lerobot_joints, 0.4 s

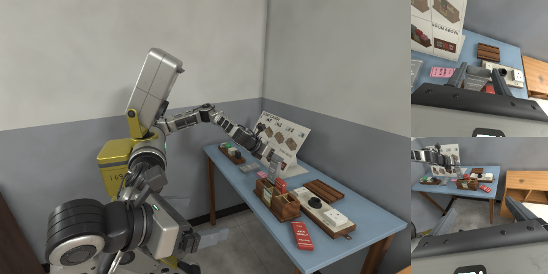R joints 135 133 -64 121 -51 100 -22, 179 -435 339, 80 38 -46, 46 -88 6, 110. L joints 103 5 -101 85 48 -77 -81, 588 -42 201, 81 3 -59, 11 -99 10, 55. Torso joints 329. Base. Camera 142 -724 628, 17 91 -38, 98 -21 -5
{"right_j1.pos": 134.7, "right_j2.pos": 133.3, "right_j3.pos": -64.0, "right_j4.pos": 120.9, "right_j5.pos": -50.7, "right_j6.pos": 99.8, "right_j7.pos": -22.2, "right_grip.pos": 100, "left_j1.pos": 102.5, "left_j2.pos": 4.6, "left_j3.pos": -101.2, "left_j4.pos": 85.0, "left_j5.pos": 48.4, "left_j6.pos": -77.2, "left_j7.pos": -81.5, "left_grip.pos": 50, "t1.pos": 328.6, "forward.pos": 0.0, "left.pos": 0.0, "turn_left.pos": 0.0}

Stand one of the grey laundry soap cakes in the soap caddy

{"right_j1.pos": 134.7, "right_j2.pos": 133.3, "right_j3.pos": -64.0, "right_j4.pos": 121.0, "right_j5.pos": -50.7, "right_j6.pos": 99.8, "right_j7.pos": -22.2, "right_grip.pos": 100, "left_j1.pos": 101.9, "left_j2.pos": 4.5, "left_j3.pos": -102.1, "left_j4.pos": 85.9, "left_j5.pos": 46.6, "left_j6.pos": -77.4, "left_j7.pos": -80.0, "left_grip.pos": 39, "t1.pos": 328.7, "forward.pos": 0.0, "left.pos": 0.0, "turn_left.pos": 0.0}
